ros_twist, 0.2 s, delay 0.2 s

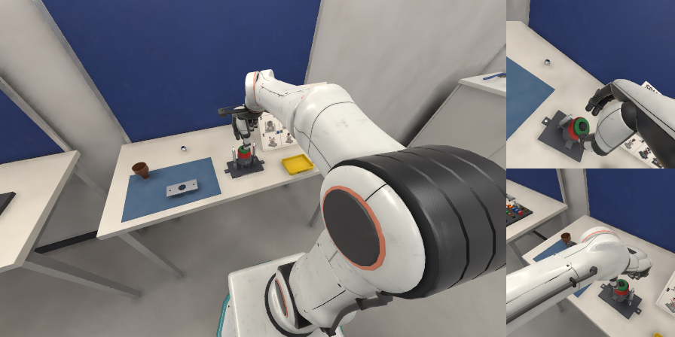R 600 32 159, 0 -1 -100, 99 10 0, 56, tips 21 28 177, 33 105 178, 9 105 178, -14 57 94, -30 56 85. Camera 19 136 592, 68 -17 -72, -25 -97 0

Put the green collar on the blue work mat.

twist: {linear: {x: -0.002, y: -0.001, z: -0.036}, angular: {x: 0.00, y: 0.00, z: 0.00}}
gripper: {position: 0.052}
thumb: {thumb_x: -0.001, thumb_y: 0.023, thumb_z: -0.003}
index: {index_x: 0.000, index_y: -0.011, index_z: 0.000}
middle: {middle_x: 0.000, middle_y: -0.013, middle_z: -0.003}
ring: {ring_x: 0.000, ring_y: -0.001, ring_z: -0.005}
little: {little_x: -0.001, little_y: 0.000, little_z: -0.005}
